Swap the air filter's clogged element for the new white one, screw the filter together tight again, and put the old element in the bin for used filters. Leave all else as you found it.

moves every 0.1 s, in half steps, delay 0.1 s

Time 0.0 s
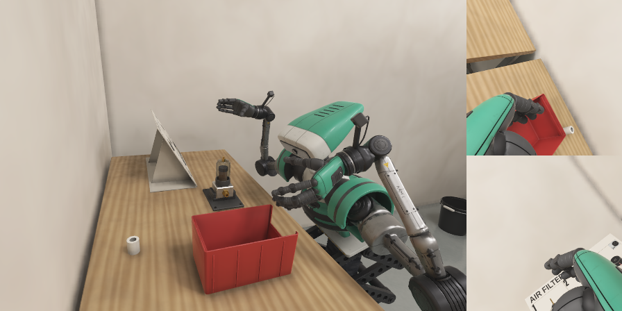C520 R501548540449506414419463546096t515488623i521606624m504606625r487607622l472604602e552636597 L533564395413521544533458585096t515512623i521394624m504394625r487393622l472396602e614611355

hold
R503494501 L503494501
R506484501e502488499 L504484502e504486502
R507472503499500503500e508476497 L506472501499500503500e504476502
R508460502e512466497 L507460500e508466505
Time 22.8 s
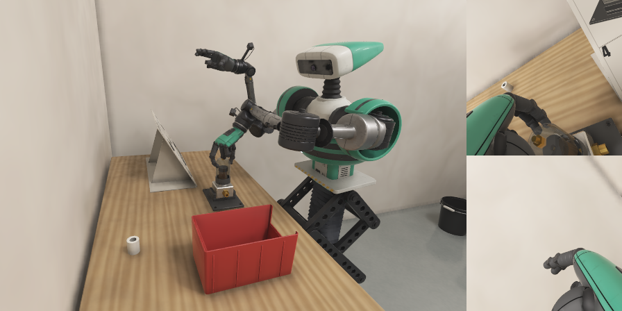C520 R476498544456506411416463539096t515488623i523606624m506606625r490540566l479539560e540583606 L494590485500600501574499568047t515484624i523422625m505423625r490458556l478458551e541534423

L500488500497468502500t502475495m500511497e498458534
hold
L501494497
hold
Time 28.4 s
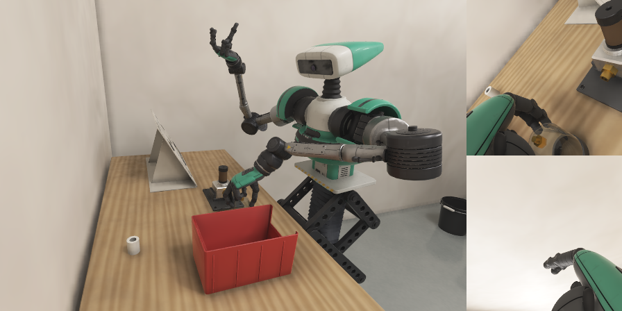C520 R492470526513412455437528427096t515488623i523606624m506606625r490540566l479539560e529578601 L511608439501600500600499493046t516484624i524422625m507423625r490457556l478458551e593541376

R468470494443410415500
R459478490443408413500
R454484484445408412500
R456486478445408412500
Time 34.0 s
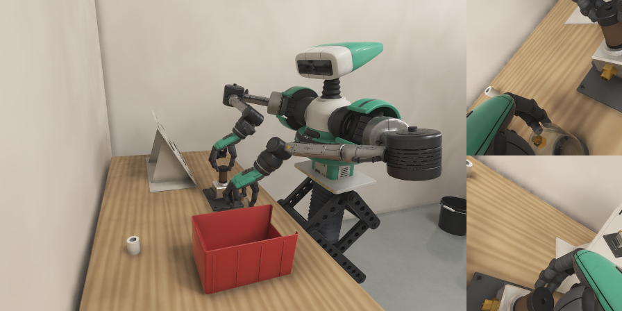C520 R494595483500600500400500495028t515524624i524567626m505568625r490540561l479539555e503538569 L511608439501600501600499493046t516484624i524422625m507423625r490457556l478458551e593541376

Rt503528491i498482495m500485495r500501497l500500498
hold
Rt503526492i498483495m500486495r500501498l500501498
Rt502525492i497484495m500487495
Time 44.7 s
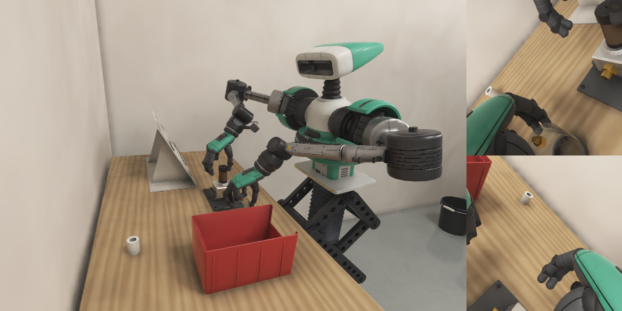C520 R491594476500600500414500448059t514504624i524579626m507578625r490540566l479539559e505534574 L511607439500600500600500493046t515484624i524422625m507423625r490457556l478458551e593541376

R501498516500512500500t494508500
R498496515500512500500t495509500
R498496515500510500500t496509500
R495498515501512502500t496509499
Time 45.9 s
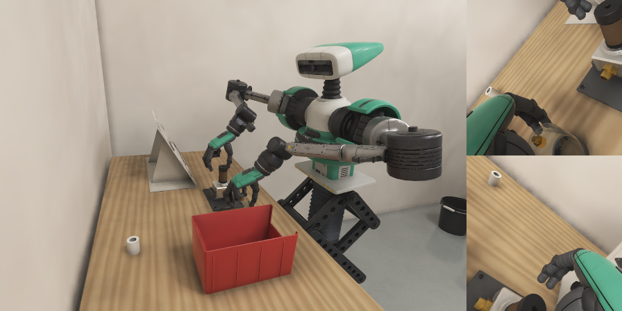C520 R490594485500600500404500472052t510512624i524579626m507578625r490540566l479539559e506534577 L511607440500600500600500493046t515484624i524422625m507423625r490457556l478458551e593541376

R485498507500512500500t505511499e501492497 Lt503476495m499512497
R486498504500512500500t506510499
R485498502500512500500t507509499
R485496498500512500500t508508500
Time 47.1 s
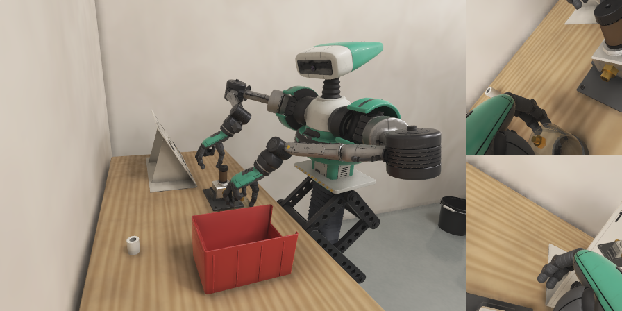C520 R483594486500600500400500494040t514523624i524579626m507578625r490540566l479539559e505534573 L511608440500600500600500493046t515484624i524422625m506423625r490457556l478458551e593541376

R504498495t509488501
Rt509487501
R504498491t509485500
R503498489t509484500
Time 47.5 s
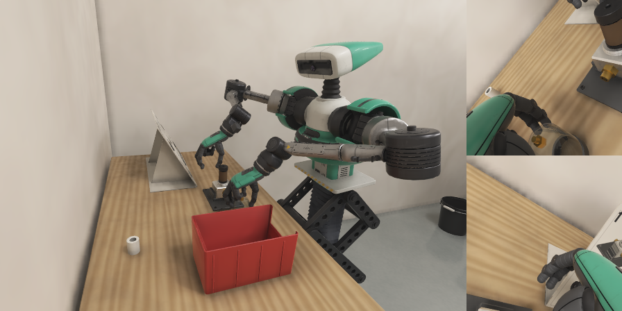C520 R483594486500600500400500495042t515522624i524579626m507578625r490540566l479539559e505534572 L511608440500600500600500493046t515484624i524422625m506423625r490457556l478458551e593541376

R503498486t510483500
R506498482t510483500
R507498481t510483500
R508498483t510482500
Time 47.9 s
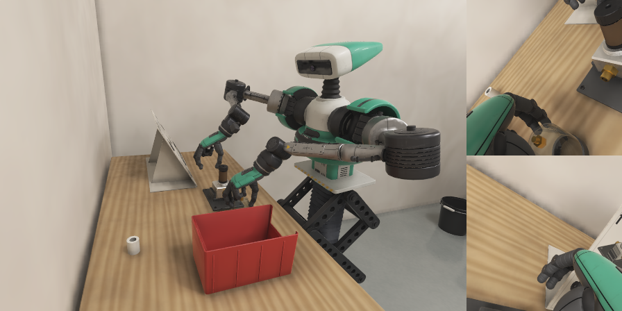C520 R481594485500600500400500495044t515519623i524579626m507578625r490540566l479539559e504534571 L511608440500600500600500493046t515484624i524422625m506423625r490457556l478458551e593541376

R511498484t509481500
R515500486
R514502489t502481500
R512502493t497482500
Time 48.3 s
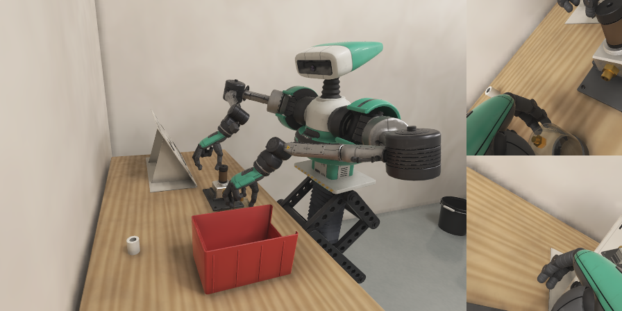C520 R481593482500600500400500495049t528514624i524579626m507578625r490540566l479539559e503534568 L511608439500600500600500493046t515484624i524422625m506423625r490457556l478458551e593541376

R510502494
R510502496t493490500
R510500496t492495500
R510500496t490499500
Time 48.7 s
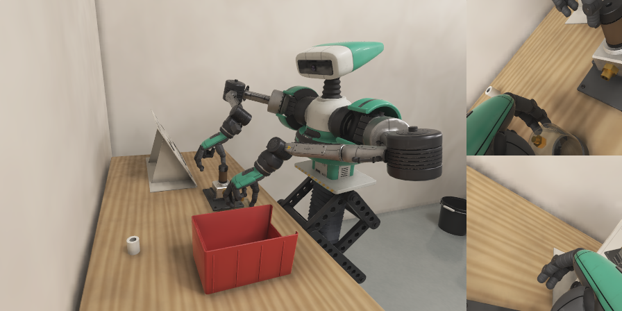C520 R483593480500600500400500496062t527502624i524579626m507578625r490540566l479539559e503534566 L511608439500600500600500493046t515484624i524422625m506423625r490457556l478458551e593541376

R510500496t491502500
R510500496t489504500
R511500498t488505500e501492497
R510498501t487506500
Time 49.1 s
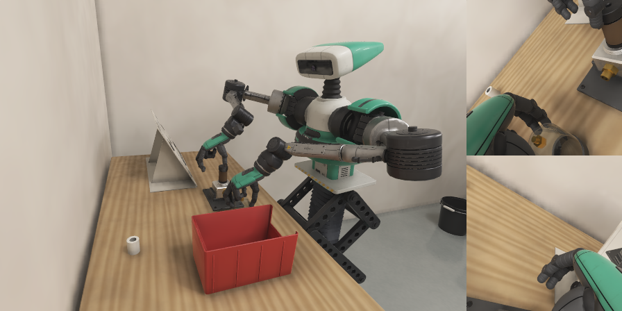C520 R485593479500600500400500496058t522505624i524579626m507578625r490540566l479539559e503534565 L511608439500600500600500493046t515484624i524422625m506423625r490457556l478458551e593541376

R511498503t487505499
R509500504t487505499
R510500505t487503499
R510500508
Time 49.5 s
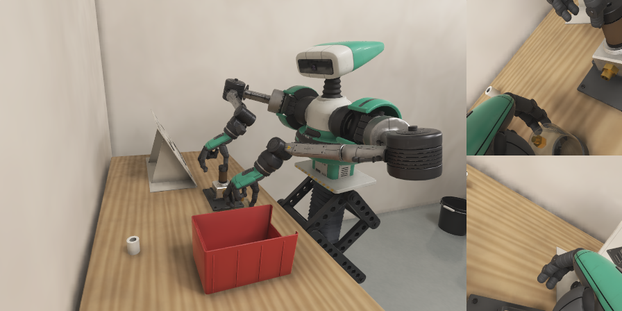C520 R487593478500600500400500496050t517513625i524579626m507578625r490540566l479539559e503532564 L511608439500600500600500493046t515484624i524422625m506423625r490457556l478458551e593541376

R511500510
R510500513t488500498
R508500514
R506500513t488501498
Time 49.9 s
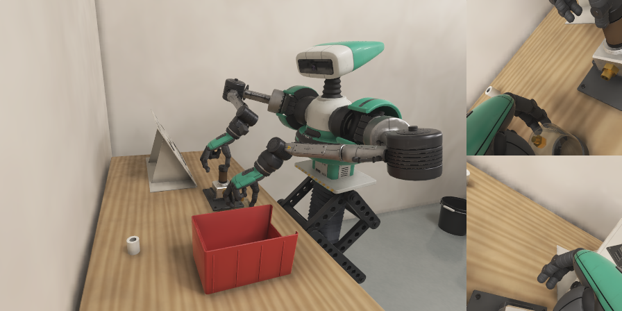C520 R489593478500600500400500496051t515512625i524579626m507578625r490540566l479539559e503533564 L511608439500600500600500493046t515484624i524422625m506423625r490457556l478458551e593541376

R504498514
R501498513t492506499 Lt500476495
R500498512t494507499
R500498512t496509499
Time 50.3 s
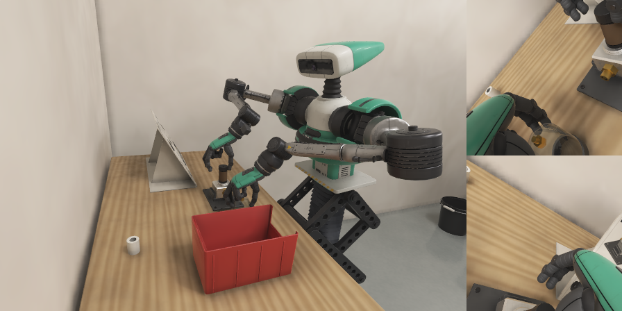C520 R491593480500600500400500495055t509508624i524579626m507578625r490540566l479539559e503533566 L511608439500600500600500493046t515484624i524422625m506423625r490457556l478458551e593541376

R498498513t499510500
R498498513t501510500
R497498511t502510500
R497498511t503510500
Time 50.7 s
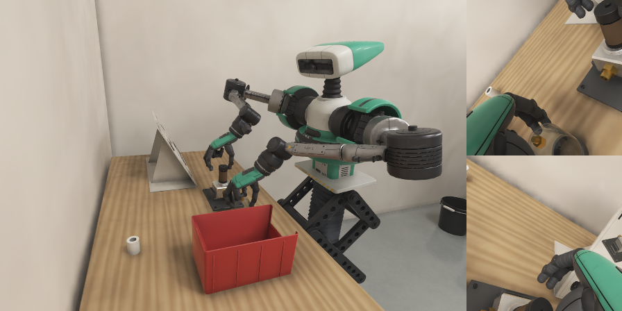C520 R491593483500600500400500495053t509511624i524579626m507578625r490540566l479539559e504533568 L511607439500600500600500493046t514484624i524422625m506423625r490457556l478458551e593541376

R510498505t503510500
R521498499t503510500
R517498497t503507499
Rt504503499
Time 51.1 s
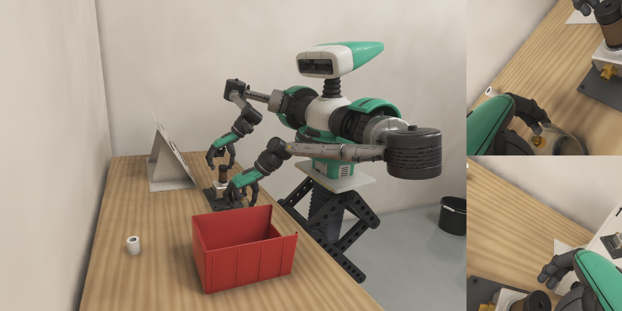C520 R494593483500600500400500495044t512519624i524579626m507578625r490540566l479539559e503533568 L511608439500600500600500493046t514484624i524422625m506423625r490457556l478458551e593541376

Rt502496500
Rt501493501
hold
Rt500498500
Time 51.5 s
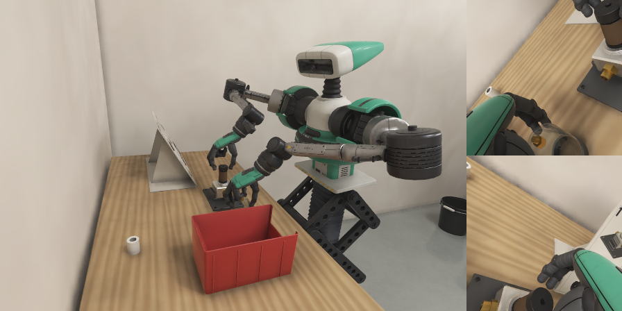C520 R494593483500600500400500495047t515516624i524579626m507578625r490540566l479539559e503533568 L511608439500600500600500493046t514484624i524422625m506423625r490457556l478458551e593541376

Rt500507500i500494500m500495500
R502500499500498500500t500513500i500488500m500489500
R503500501500496500500i500487499m500488500
R501500502500494500500t501502500i500497500m500499500
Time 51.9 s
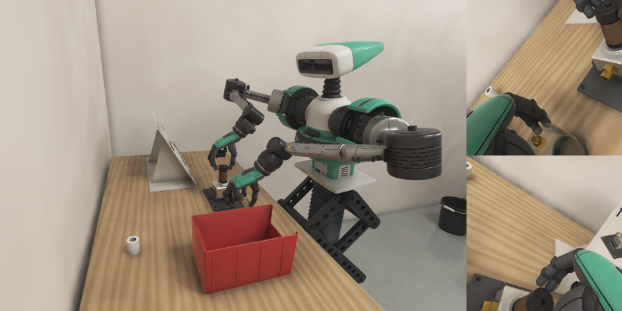C520 R495593483500600500400500494031t515523625i524569626m507570625r490540566l479539559e504533568 L511608439500600500600500493046t514484624i524422625m506423625r490457556l478458551e593541376

R498498501500488500500t501506498i499499499m499499499r500500499l500500499
R500500500500480500500t501514496i499496498m499496497r500500497l500500497 Lt503476495i498513498
R500500500500458500500t501517496i499493498m499494498e511500540
R498500501500426500500r500500497
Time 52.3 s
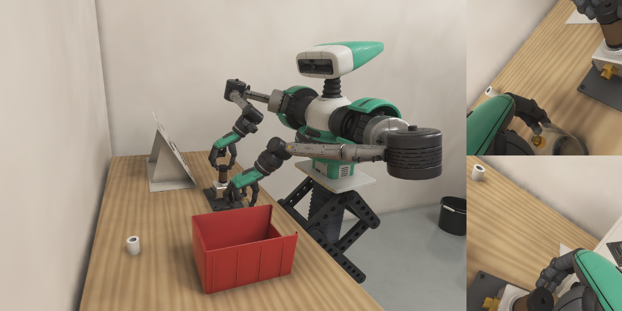C520 R495593483500600500403500476030t516524624i523569625m506570624r490540563l479539557e505533573 L511608439500600500600500493046t515484624i524422625m506423625r490457556l478458551e593541376

R498498501499404498500t500517496i499491498m500492498r500500497l501501498e530516587
R499500503499396498500l501501498
R499500503497398499500r500501497l501501498e530514564
R498500501497404499500r500501497l500500498
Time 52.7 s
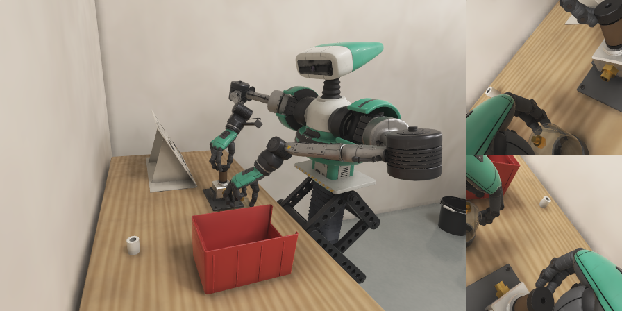C520 R495593483500600501436501424029t516525624i523568625m506569624r490540561l479540555e509536585 L511607439500600500600500493046t515484624i523422625m506423625r490457556l478458551e593541376

R498500501496410498500
R498500501496412498500m500493498r500501497l500500498
R499500498499412498500e487534487
R499500498499408498500 Lt501475495
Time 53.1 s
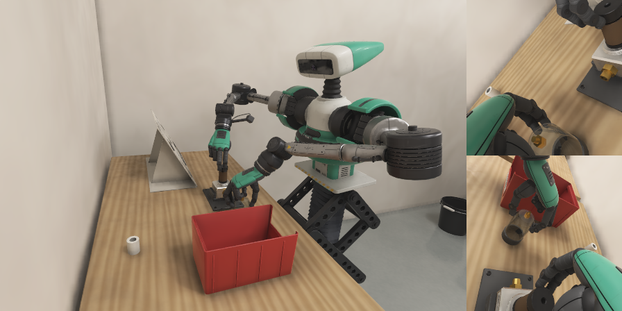C520 R495593483500600500496500400029t516525624i523568625m506569625r490541557l478540552e512539590 L511608439500600500600500493046t515484624i523422625m506423625r490457556l478458551e593541376

R500500500498402497500i499492498r500501499l500501499
R499498498498426497500
R499492498499466498500
hold
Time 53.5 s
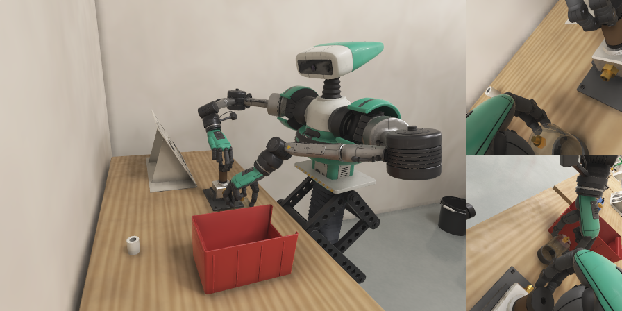C520 R494593483500600500551500414029t516525624i524568625m506569625r490542556l478541551e507545581 L511608439500600500600500493046t515484624i523422625m506423625r490457556l478458551e593541376

R502494499500498500500
R502498499
hold
Rt500518495r500501500 Lt500478496i499512498m501511497
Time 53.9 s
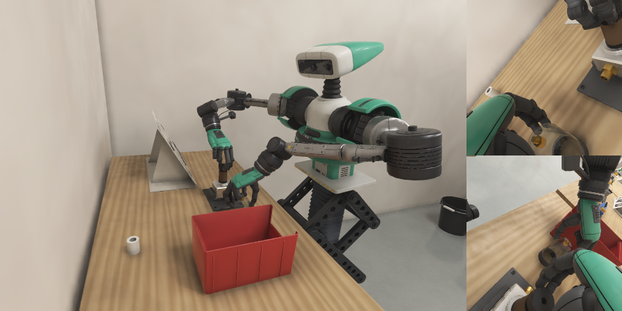C520 R494592483500600500552500415029t515525624i524568625m506569625r490542556l478542551e506545581 L511608439500600500600500493046t515484624i523422625m506423625r490457556l478458551e593541376

R501486502t501527491i499487497m500488496 Lt500490499i500505500m500505499
R502468503t502529490i498486496m500487495 Lt501500500i500499500m499500500
R522462517500504500500t503529490i498485496m500485495 Lt501501500m499499500
R549466538500506500500 Lt500501500i500498500m500498500
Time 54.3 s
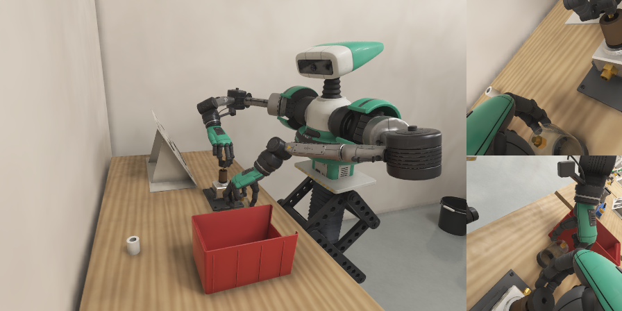C520 R496587485500600500551500414028t514525624i524568625m506570625r490543556l478542551e507544583 L511608439500600500600500493050t515486625i524421626m505422625r490457556l478458551e593541376

R566494553500508500500t503528491i498486496m500486495 Lt500501500i500498500m500498500
R571528557500508500500t503527491i498487496e543506570 Lt500503500i500496500m500496500
R565560551500508500500t503525492i498488497m499487496e543514562 Lt500509500i500491500m501491500r500500503l500501504
R554580542500506500500t503524493m499488496e539522551 Lt500512500i500488500m501487500r500501504l500501503
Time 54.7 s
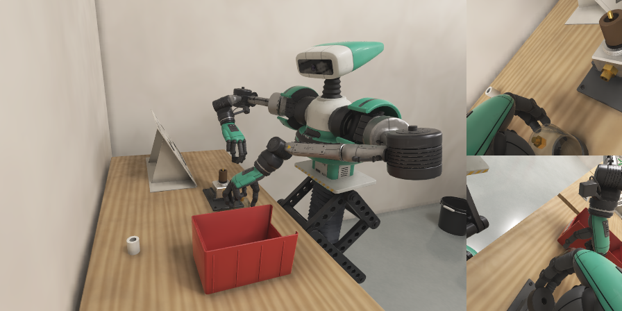C520 R509590495499600500547500412028t514525624i524567625m507569625r490543556l478542551e514544594 L511607440500600500600500493055t515488625i524418626m505419625r490457556l478458551e593541376

R547590537501506497500t503523493i499489497e534526540 L499488498i500491500m501490500r500502507l501502506
R542590533501506497500m500489496 L499470498l500500503
R536590527500504500500t502522493 L500446500r500500503l500500503
R530586521t502522494 L498424501r500500502l500500502e509470499
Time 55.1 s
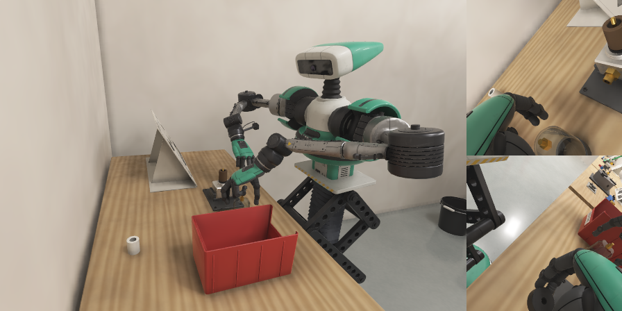C520 R518609502501600500543500410028t515525624i524568625m506569625r490543556l478542551e521549603 L511603439500600500600500493077t515499625i524407626m506407625r490459563l478460556e593540376

R518572514 L479428492497500502500r500500502e498470504
R509554506500502500500 L451448481492500505500e476474510
R500534500i498490497 L427482473486500508500r500501501l500500501e458486512
R497512499500500500500 L412508468483500511500r500501501e443494519
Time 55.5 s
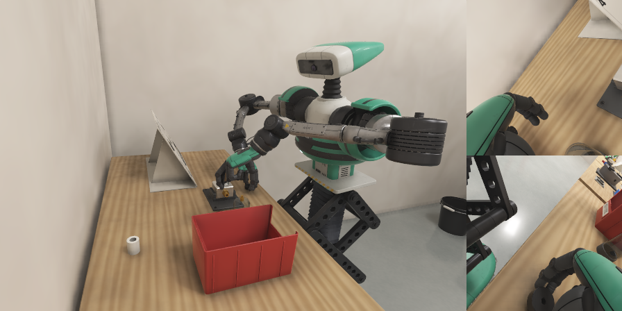C520 R521624504500600500541500409028t515525624i524567625m506569625r490543556l478542551e523554604 L502590436496600494600503493077t515500625i524407626m506407625r490459565l478460558e590534378

L408526465481500512500e440496521
L410530464481500512500l501501501
R500500500 L410528464480498513500
L410528464480498513500
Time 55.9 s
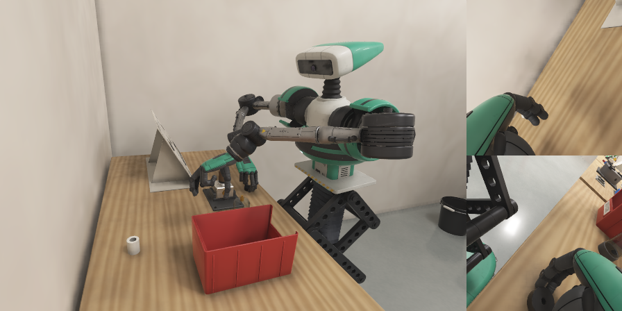C520 R521624504500600500542500409028t515525624i524568625m506569625r490543556l478542551e523554604 L484595429490598483599509492077t515500625i524407626m506407625r490460566l479461559e580533381

L408528465480500513500
L407528464482500513500e446516531
L409530463482500513500e445514537
L409530463480500513500
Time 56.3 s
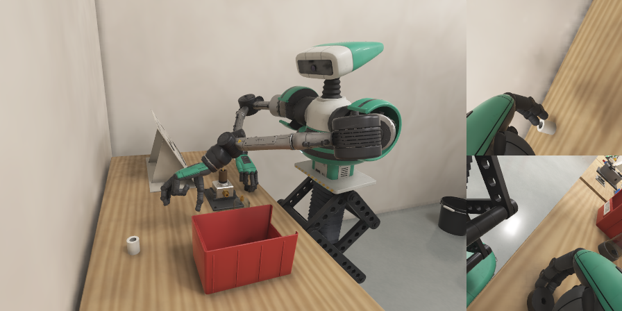C520 R521624504500600500542500409028t515525624i524568625m506569625r490543556l478542551e523554604 L464600421482594470598516491077t515500625i524407626m506407625r490460566l479461560e568537388

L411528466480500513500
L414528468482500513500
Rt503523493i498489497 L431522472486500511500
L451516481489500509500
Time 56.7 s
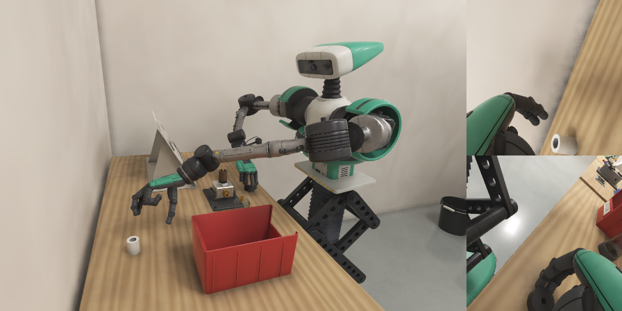C520 R521624504500600500542500409028t515525624i524568625m506569625r490543556l478542551e523554604 L445606413476587458597522489077t515500625i524407626m506407625r490460566l479461560e556542397

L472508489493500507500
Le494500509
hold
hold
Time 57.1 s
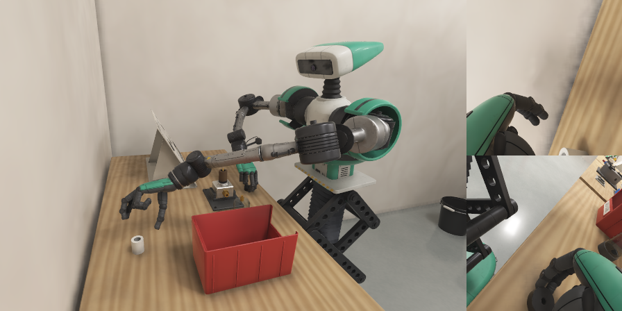C520 R521624504500600500542500409028t515525624i523568625m506569625r490543556l478542551e523554604 L440607411473585454596525488077t515500625i524407626m506407625r490460566l479461560e552544402

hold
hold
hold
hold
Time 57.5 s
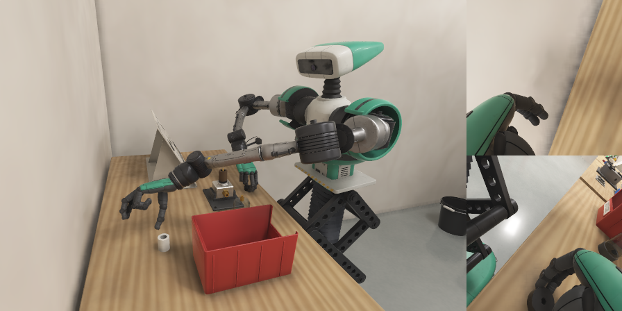C520 R521624504500600500542500409028t515525624i523568625m506569625r490543556l478542551e523554604 L440608411473585454596525488077t515500625i524407626m506407625r490460566l479461560e552545402

L513500502500496500500
L526500505500492500500
L544498510500488500500
L561500514500484500500
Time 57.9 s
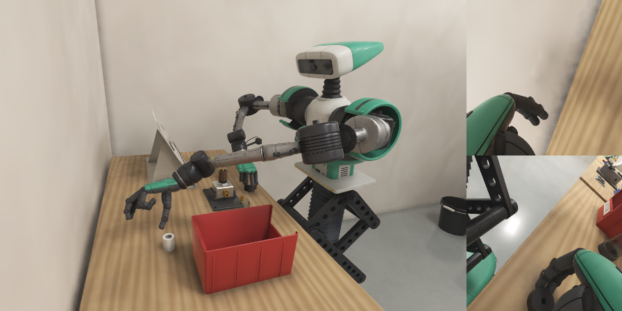C520 R521624504500600500542500409028t515525624i523568625m506569625r490543556l478542551e523554604 L444608412474585453597525492077t515500625i524407626m506407625r490460566l479461560e553544400

L566500515499480498500
L565502514499480498500e511486488
L552502512499484498500e507486493
L536500508499488498500e506496494
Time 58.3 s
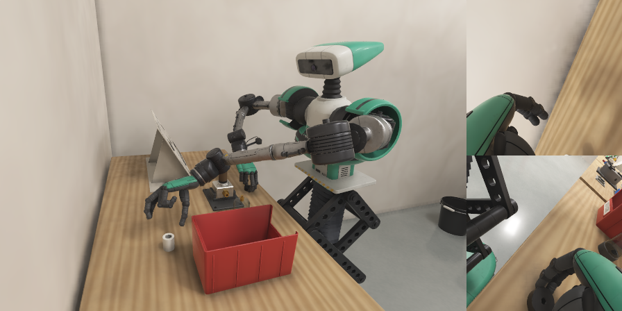C520 R521624504500600500542500409028t515525624i523568625m506569625r490543556l478542551e523554604 L459608415481584450597525506077t515500625i524407626m506407625r490460566l479461560e558542395

L519500505
hold
hold
hold
Rt501518495i499491498m500491497 L496512490t500498500i500501500m500503500
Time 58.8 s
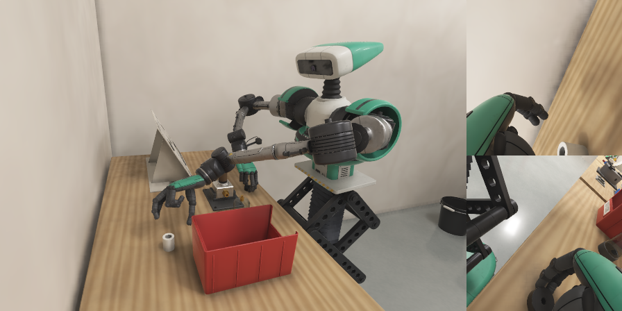C520 R521624504500600500542500409028t516525624i523568625m506569625r490543556l478542551e523554604 L461608416483584449597524508077t515500625i524407626m506407625r490460566l479461560e558542395

Rt500506499i500497499m500497499 L493526478t500492500i500507500m500508500
Rt500499500i500501500m500501500 L490544469t500489500i500511500m500512500
R500498500t500499500i500501500m500501500 L489552467t500489500i500510500m500512500
R500484500t500498500i500502500m500502500 L493550478t500490500i500511500m500512500
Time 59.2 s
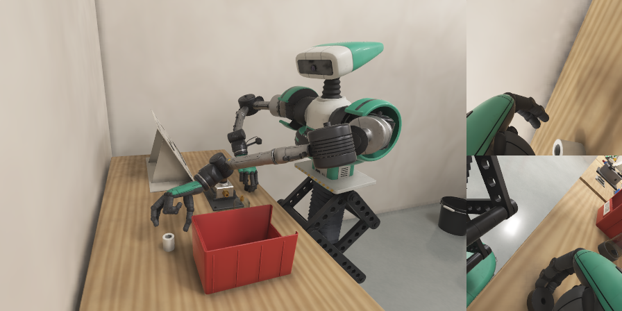C520 R521624504500600500542500409031t515523624i524569625m506570625r490543556l478542551e523554604 L459615411484584449597524509060t515491625i524416626m506417625r490460566l479461560e558547395

R499466498498500501500t500498500i500502500m500502500 L497540492t500490500i500512500m500512500e494518506
R491444494495502503500t500494500i500506500m500506500r500499501l500499501 L500522500t500491500i500512500m500512500e494506506
R480428487491506508500t500490500i500511500m500511500r500500503l500499504 L501506502501500502500t500490500i500511500m500505500
R465424474485510514500t500486500i500515500m500515500r500499504l500499503 Lt500490500m500505500
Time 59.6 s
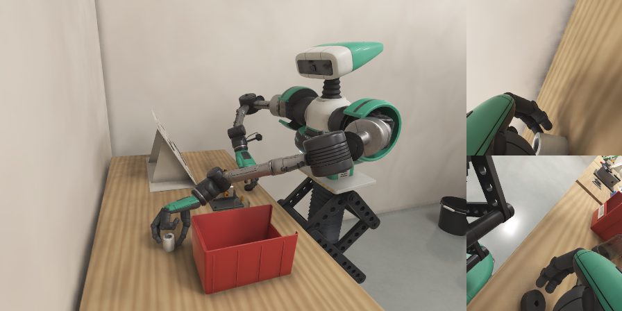C520 R520617504499600498541499409037t515521624i524572625m506573625r490543556l478541551e524552606 L459622409484584449597524509037t515481625i524428626m506430625r490460566l479461560e557549396

R457428465481512519500t500483500i500517500m500517500r500499503l501499505 Lt500498499i500502499m500502499
R450430461478512521500t500488500m500511500r500497504l501499504 Lt500494497i499504498m500507497r500499498l500499498
R450432461478514521500r500498504l501499504e498484497 Lt501487496i499507498m500510496r500500497l500500497
R451434462478514521500r500498503l500500502e497480499 Lt501484496
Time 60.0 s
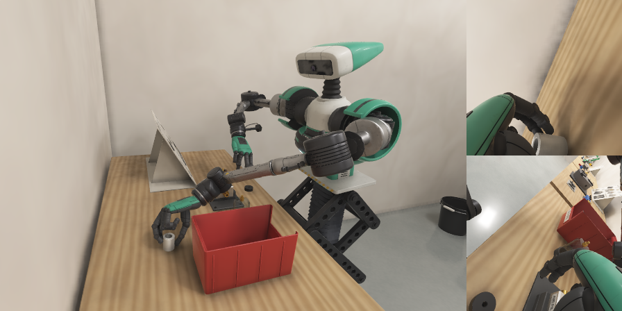C520 R510599496484597484534490406075t515502625i524592625m506593625r490540562l479539557e525548607 L459622409483585449597525509028t516477624i523435625m506433625r490460565l479461559e557549396

R456440466479512520500r500500502l500500502e497486499 Lt501483496i499507498m499509497r500500497l501500497
R465454474484508517500r500500502l500500501 Li499507498m499509498r500500497
R477466481489506512500 Lt501483496r500500497l501499498
R489484490 Lr500500497l500500498
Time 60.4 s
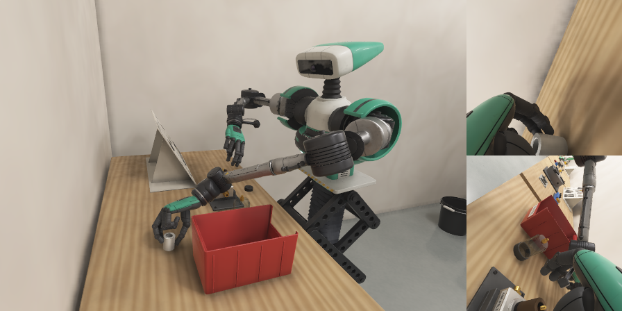C520 R502588489471592474528483406077t515501625i524592625m506593625r490540565l478539560e524546606 L459621409483585449597525509026t516476624i523436625m506434624r490460562l479461555e557549396

Rr500501501 Lm500509497l500500498
R500500500498500501500 Lr500499497l500500498
R500500500
hold
